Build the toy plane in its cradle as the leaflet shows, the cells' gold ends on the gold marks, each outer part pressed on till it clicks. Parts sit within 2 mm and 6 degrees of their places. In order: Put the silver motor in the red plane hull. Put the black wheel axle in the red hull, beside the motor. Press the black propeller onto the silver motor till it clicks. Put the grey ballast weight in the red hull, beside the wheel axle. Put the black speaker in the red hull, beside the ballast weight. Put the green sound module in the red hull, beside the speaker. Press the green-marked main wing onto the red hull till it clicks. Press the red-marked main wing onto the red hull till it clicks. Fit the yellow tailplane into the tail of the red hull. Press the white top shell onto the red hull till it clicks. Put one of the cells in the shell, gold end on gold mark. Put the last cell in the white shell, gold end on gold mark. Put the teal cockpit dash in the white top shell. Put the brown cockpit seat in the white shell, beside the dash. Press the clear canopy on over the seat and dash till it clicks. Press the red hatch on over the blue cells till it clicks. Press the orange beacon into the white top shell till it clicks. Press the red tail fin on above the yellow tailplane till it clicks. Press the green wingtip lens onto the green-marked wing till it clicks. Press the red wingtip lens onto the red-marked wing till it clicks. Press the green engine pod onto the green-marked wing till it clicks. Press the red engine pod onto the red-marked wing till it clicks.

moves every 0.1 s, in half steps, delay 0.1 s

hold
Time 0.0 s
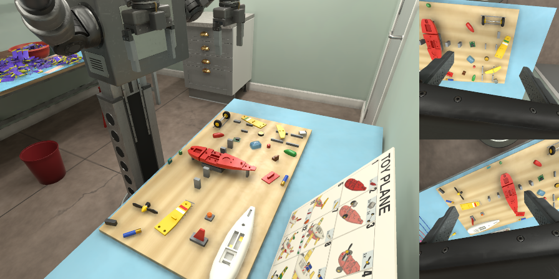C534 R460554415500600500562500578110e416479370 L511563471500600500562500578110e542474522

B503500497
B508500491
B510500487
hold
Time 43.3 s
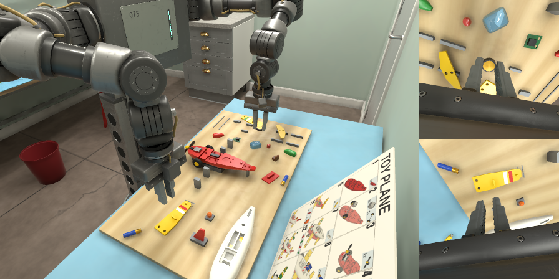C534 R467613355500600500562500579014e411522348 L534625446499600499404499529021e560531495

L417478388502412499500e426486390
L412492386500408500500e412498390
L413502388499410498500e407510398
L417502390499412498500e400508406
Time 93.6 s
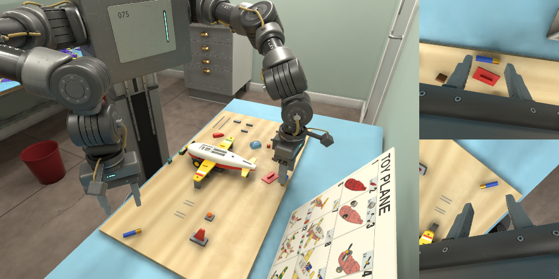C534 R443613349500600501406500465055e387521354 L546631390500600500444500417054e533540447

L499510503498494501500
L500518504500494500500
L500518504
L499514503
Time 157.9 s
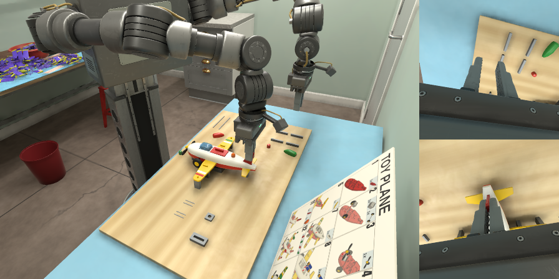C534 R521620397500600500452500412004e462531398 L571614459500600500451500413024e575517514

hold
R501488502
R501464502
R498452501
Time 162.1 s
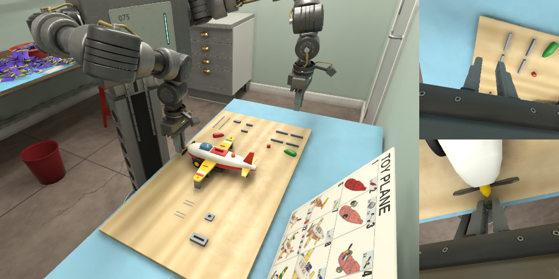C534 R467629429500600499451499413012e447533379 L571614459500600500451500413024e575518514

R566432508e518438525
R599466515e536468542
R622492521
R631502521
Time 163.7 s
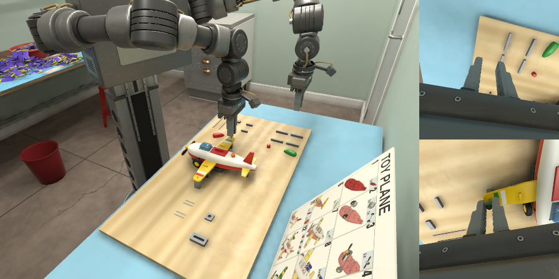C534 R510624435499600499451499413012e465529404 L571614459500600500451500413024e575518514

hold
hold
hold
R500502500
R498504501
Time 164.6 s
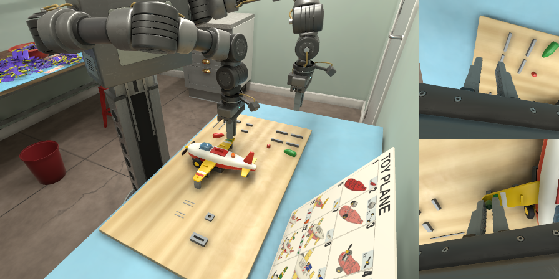C534 R510626435499600499451499413012e465531404 L571614459500600500451500413024e575518514

R500506500
R498506501
R498506501
hold
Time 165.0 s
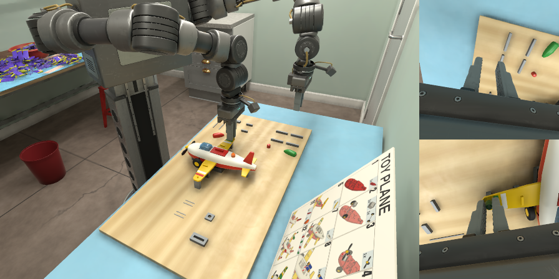C534 R510627435499600499451499413012e465531404 L571614459500600500451500413024e575518514

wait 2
R500504500501500502515
R500500500501500502508 L499500498
R498478501 L492498493500494500500
R496452497 L482500483500486500500
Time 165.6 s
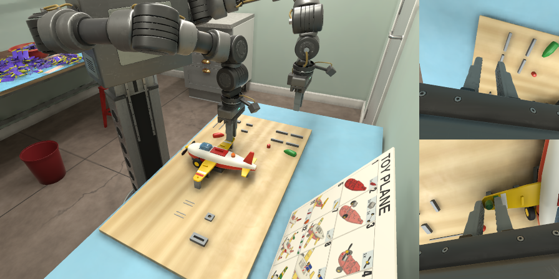C534 R510626435498600500451499413020e465530404 L571614459500600500453500412024e575518513

R480428488 L457504462500468500500
R459422474502500499487 L432514441500450500500
R428444450 L417536429500438500500
R402476427e426458412 L414556424500436500500e477540401
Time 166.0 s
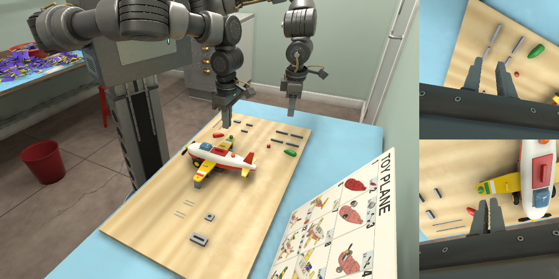C534 R502612430499600500451499413003e458520394 L559617448500600500483500401024e573521500

R388496417500500500500e414460410 L418566426500436500500e471548402
R381500416e405472410 L425564431498440501500e466552411
R379504417e396488411 L446546454498458501500
R379502417e387492415 L470524473498476501500
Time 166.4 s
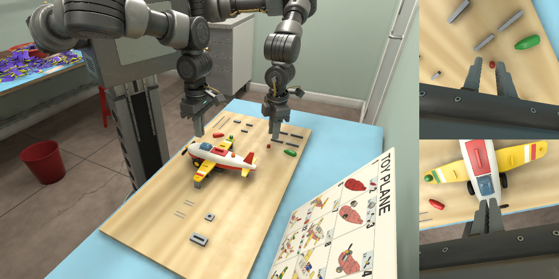C534 R478611412500600500451500413003e439514376 L544630435500600500522500403024e567531483

R380502419e380494424 L487508489498490501500
R382500423e378496436
R383496422e367498442
R385494421e358498451
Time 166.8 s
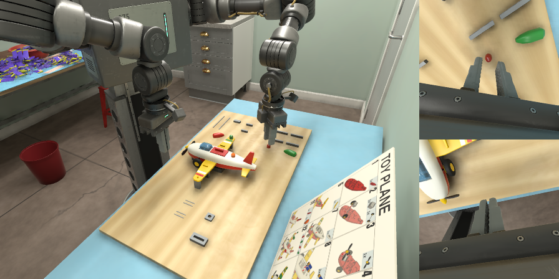C534 R454611396500600500451500413003e412514361 L542631433499600499527500404024e566532481

R388496422e356500464
R386498422e350506474
R391498427500500500500e353508488
R398500432e361508499
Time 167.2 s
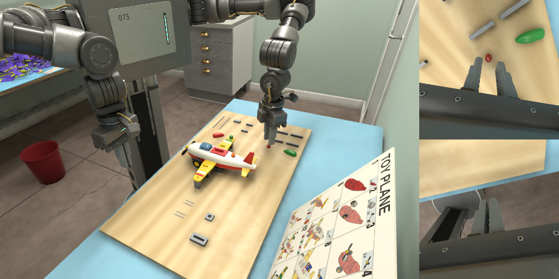C534 R431610380500600500451500413003e382515356 L542631433499600499527500404024e566532481

R424502452
R458500472
R486498487
hold
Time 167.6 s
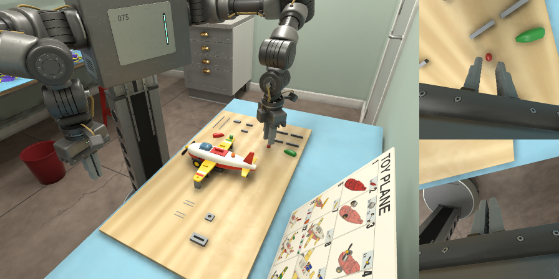C534 R420611372500600500451500413003e367516357 L542631433500600499527499404024e566532481

R500500500
hold
hold
hold
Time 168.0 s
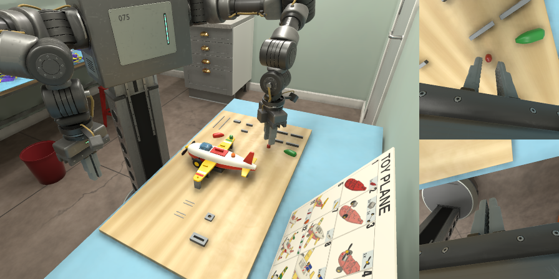C534 R420611372500600500451500413003e367516357 L542631433500600499527500404024e566532481

L503508501502498499500
L503516501
L501522502
L498524501
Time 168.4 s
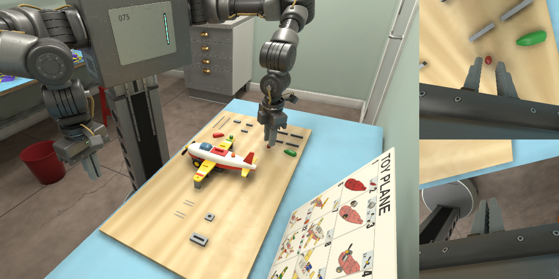C534 R420611372500600500451500413003e367516357 L542634433500600500528500404024e566534481

L500520500
L500512500
L500506500
hold
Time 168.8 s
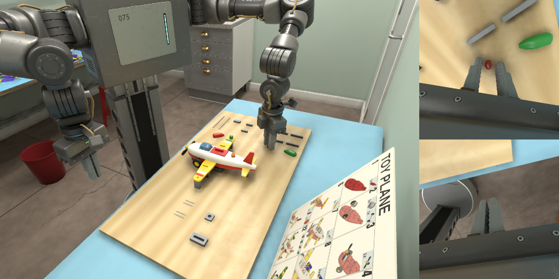C534 R420611372500600500451500413003e367516357 L542637433500600500528500404024e566536480

hold
L500498500499500498483
hold
L500500500500500500500
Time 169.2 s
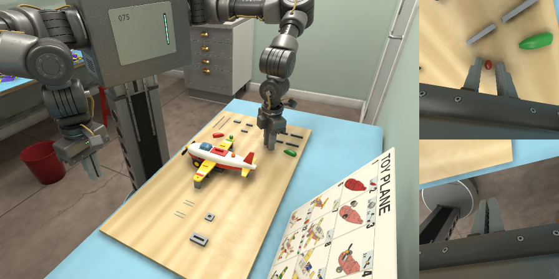C534 R420611372500600500451500413003e367516357 L542636433501600500528500404012e566536480

hold
hold
hold
L500494500
L496486497
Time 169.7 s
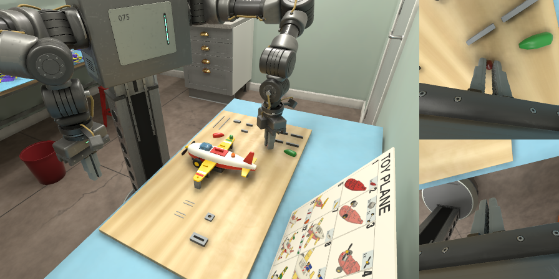C534 R420611372500600500451500413003e367516357 L542636433500600500528500404012e566536480

L482466487
L463450472
L434440449
L412438429e442460425
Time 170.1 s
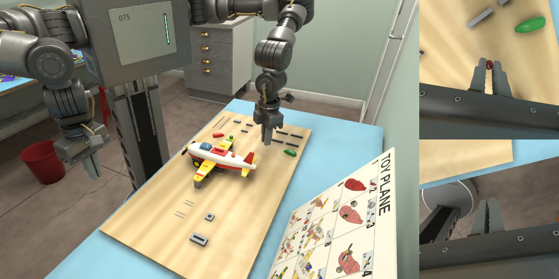C534 R420611372500600500451500413003e367516357 L535627428500600500528500404012e562531475

L399442420e423462412
L395448418e415468414
R500500500 L396466420
L399482420e402484423
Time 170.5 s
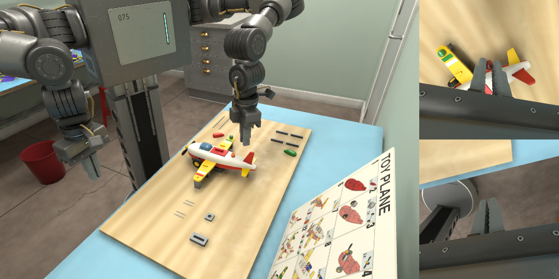C534 R420611372500600500451500413003e367516357 L514617411501600500528500404012e545524457

L394494420e389486423
L392502421e386498431
L397516426e386518439
L406526430e388536447
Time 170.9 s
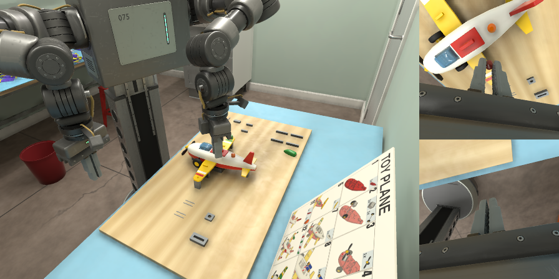C534 R420611372500600500451500413003e367516357 L492617394500600501528501404012e521524442

L437526450e420540465
L464522471
L490514490
hold
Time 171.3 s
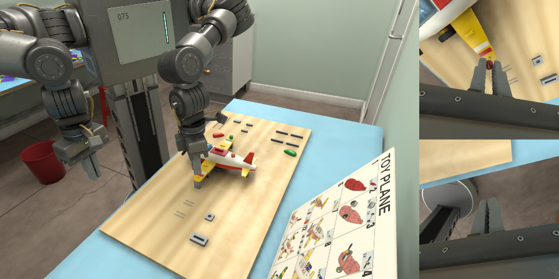C534 R420611372500600500451500413003e367516356 L482622387500600500528500404012e509530437

hold
hold
L502504499500502500500
L504510500
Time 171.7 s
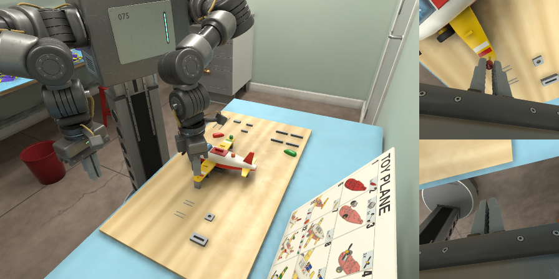C534 R420611372500600500451500413003e367516356 L482622387500600500527500404012e510530437

L504512500
L503510501
L500506500
hold
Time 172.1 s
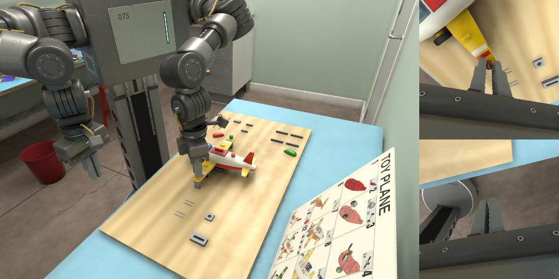C534 R420611372500600500451500413003e367516356 L483624387500600500527500404012e510532437

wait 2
L500502500
L498504501
L498506501499498498500
L500506500
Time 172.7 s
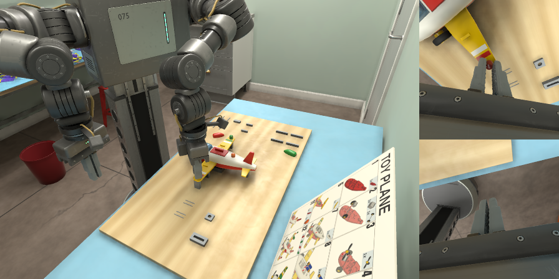C534 R420611372500600500451500413003e367516356 L483625387500600500527500404012e509532437

L500506500500500500500
L500506500
L500508500
L502508499
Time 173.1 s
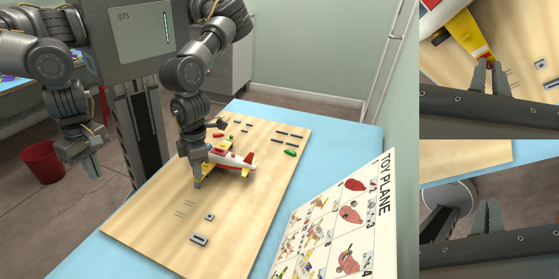C534 R420611372500600500451500413003e367516356 L483626387501600500527500404012e509533437

L500508500
hold
hold
hold
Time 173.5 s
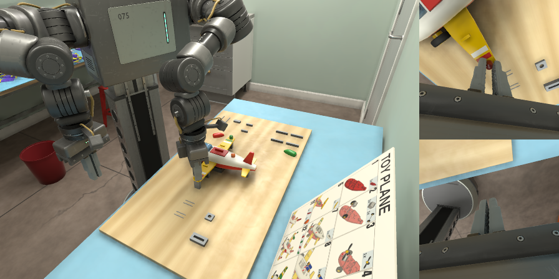C534 R420611372500600500451500413003e367516356 L483627387501600500527500404012e509533437

L500506500500500500514
L500500500500500500508
L500486500
L503462501500498500500
L516432509500486500500
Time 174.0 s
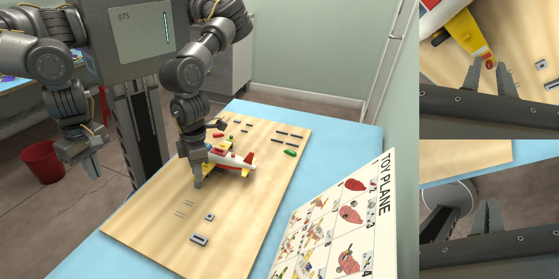C534 R420611372500600500451500413003e367516356 L483625387501600500527500404020e510531437

L535418520500470500508e545444521
L570436533500444500500e571442535
L596466544501424502500e589462543
L611490552501412502500e597476550
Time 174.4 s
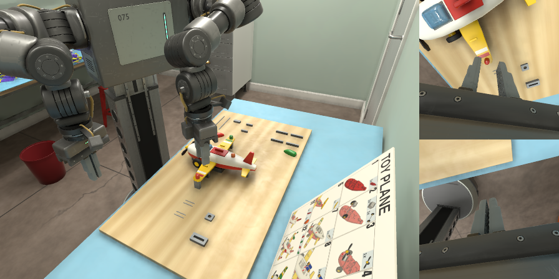C534 R419611372500600500451500413003e367516357 L493611391501600500554499416028e523521443

L614500552501412502500e594490554
L617502553500410500500e596502562
L615502554500410500500e586498563
L619508557500408500500e581500568
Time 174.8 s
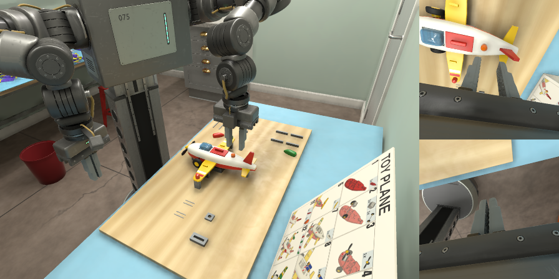C534 R420611372500600500451500413003e367516357 L516611402500600500594499465028e543520456

L619518557501410502500e578512570
L616544556501410502500
L613564551500410500500
L606576550500414500500
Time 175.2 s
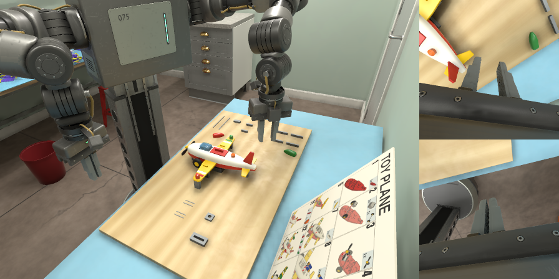C534 R420611372500600500451500413003e367516357 L541617414499600500596501529028e558527470

L598572548500422500500
L569552536499446498500
L538528520499470498500
L513510507500488500500
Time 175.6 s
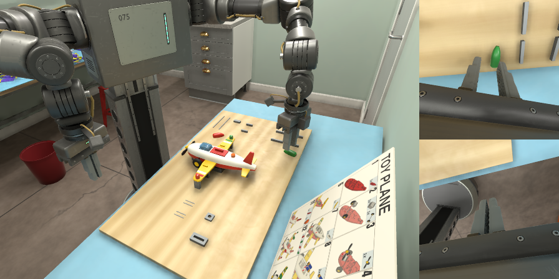C534 R420611372500600500451500413003e367516357 L558630422500600500571501570028e565536478

hold
hold
L500500500499500498500
hold
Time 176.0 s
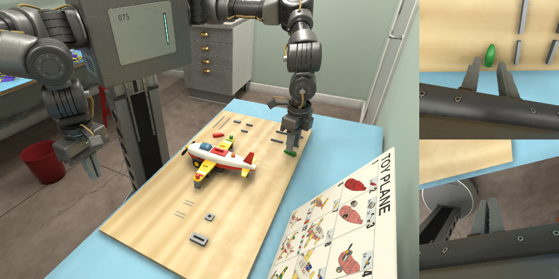C534 R420611372500600500451500413003e367516357 L559631423500600500569500573028e565537478

L500500500500500500500
hold
hold
L498506501500502500500
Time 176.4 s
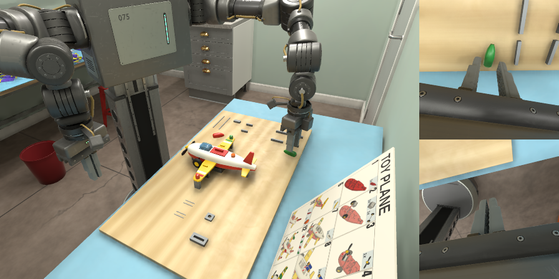C534 R420611372500600500451500413003e367516357 L559631423500600500569500573028e565537478

L499514503502504499500
L499522503e497508490
L500526500e495510491
L499520498
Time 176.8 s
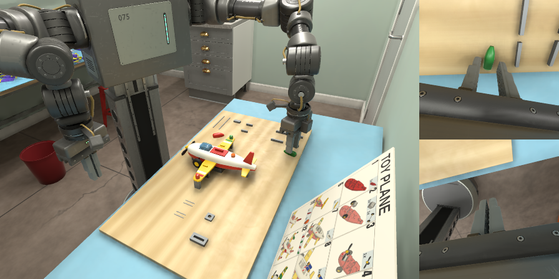C534 R420611372500600500451500413003e367516356 L559634423500600501570499572028e564538477

L499510498
hold
L498500501
L498500501500500500482
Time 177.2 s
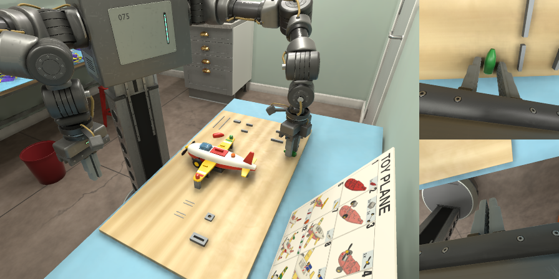C534 R420611372500600500451500413003e367516356 L559636423500600501570499572028e564539477

hold
hold
L500500500
hold
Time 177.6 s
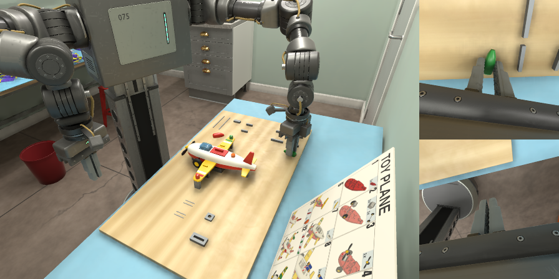C534 R420611372500600500451500413003e367516356 L559636423500600501570499572016e564539476

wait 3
L498490501
L496478502500504500500
L489456501500516500500
L477438503500532500500
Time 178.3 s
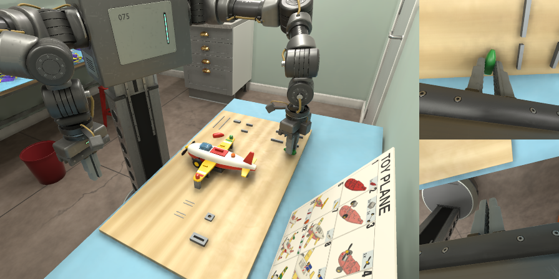C534 R420611372500600500451500413003e367516356 L558632423500600500573500568016e564536477

L458440502500556500500
L445454502500576500500e493454495
L437478502501588502500e484462483
L436492503501592502500
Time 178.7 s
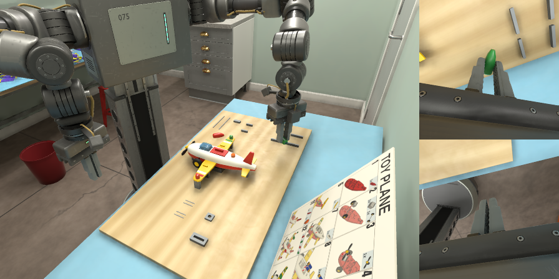C534 R420611372500600500451500413003e367516357 L547622423500600500597500525016e563527476

L436500503500594500500
L436500500500592500500
L436500500500592500500
L436498500500592500500e472480469
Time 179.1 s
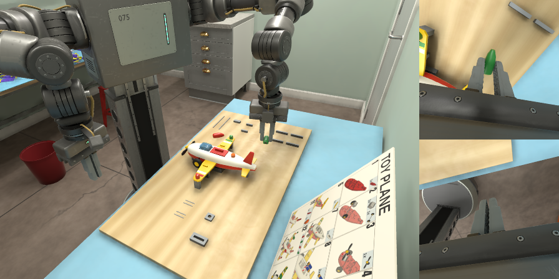C534 R420611372500600500451500413003e367516357 L534622423500600500591500458016e559524471

L435498501500592500500e473478471
L436498503500594500500e470482469
L436500503500592500500e471486470
L436502503501592502500e468484470
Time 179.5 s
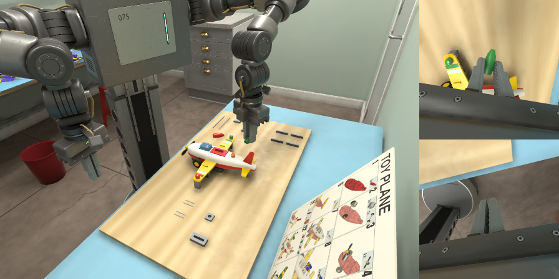C534 R420611372500600500451500413003e367516357 L521622424501600499545499411016e553520465

L436502503501592502500
L436500503500592500500
L436500503500590500500
L442500502500580500500
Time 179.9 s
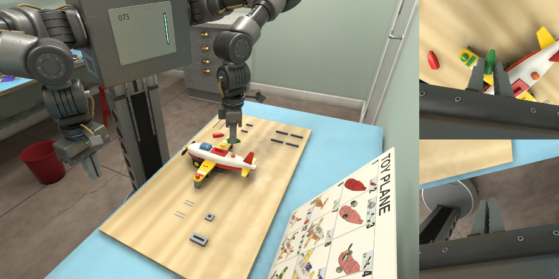C534 R420611372500600500451500413003e367516357 L507622424500600500480500402016e545518458

L460500501500556500500
L478500501498532501500
L491500500498514501500
hold
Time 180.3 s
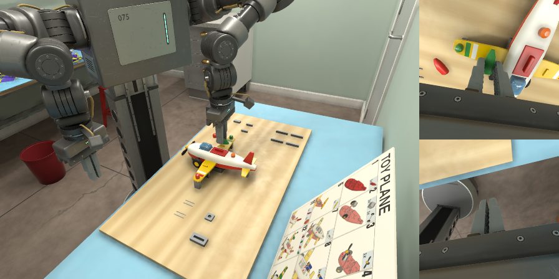C534 R420611372500600500451500413003e367516357 L501622424500600499453499412016e541517455

hold
hold
L501504502502500499500
L501510502
L499512503
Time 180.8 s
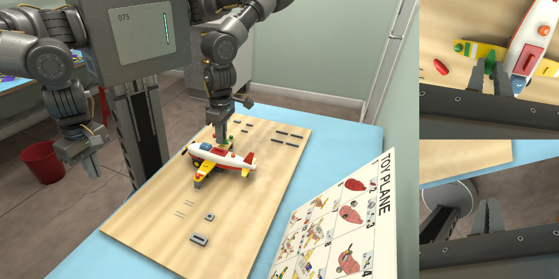C534 R420611372500600500451500413003e367516357 L501623424500600500453500412016e541518455

L498510501e493500495
Le494496497
L500500500
hold
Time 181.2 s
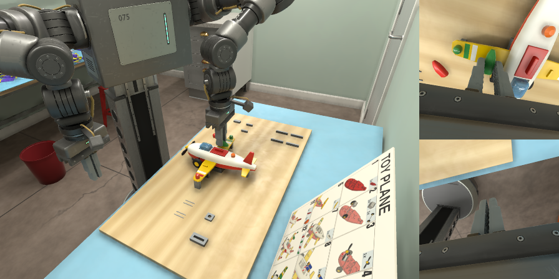C534 R420611372500600500451500413003e367516357 L501625424500600500453500412016e540518454

hold
hold
L502500499
L501502497498500501500
L501506497
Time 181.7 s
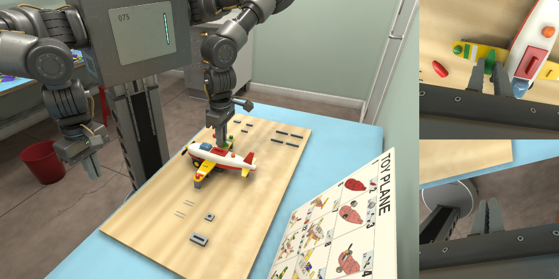C534 R420611372500600500451500413003e367516357 L501625424500600500453500412016e540518454

L500510500
L500510500
L500510500
L500506500
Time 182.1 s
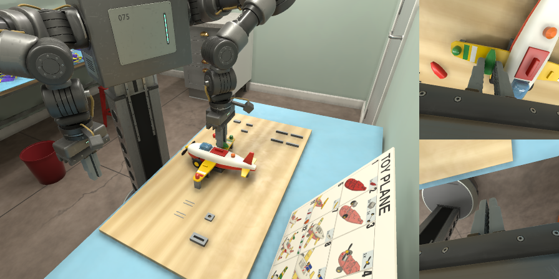C534 R420611372500600500451500413003e367516357 L501626424500600499453499412016e541520454

hold
L502502499
L502504499
hold
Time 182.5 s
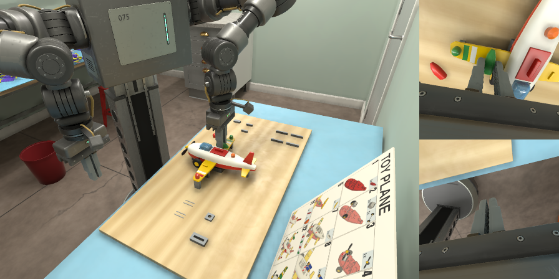C534 R420611372500600500451500413003e367516357 L501626424500600499453499412016e541520454

hold
L502500499
hold
hold
hold
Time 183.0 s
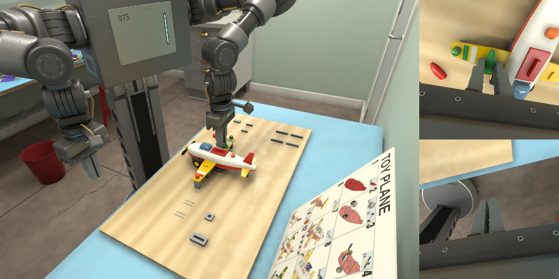C534 R420611372500600500451500413003e367516357 L501626424500600499453499412016e541520454

L500500500
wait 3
L500500500500500500514
L500500500500500500508
L500502500
hold
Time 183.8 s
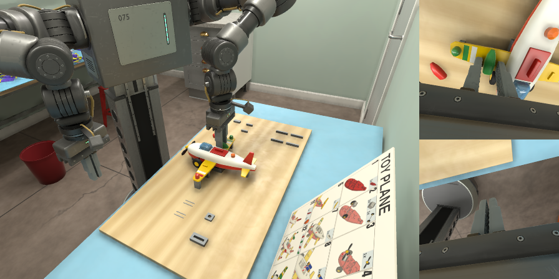C534 R420611372500600500451500413003e367516357 L501626424500600499453499412024e541520454

L500502500
L500488500
L498466501
L498462513499490498500
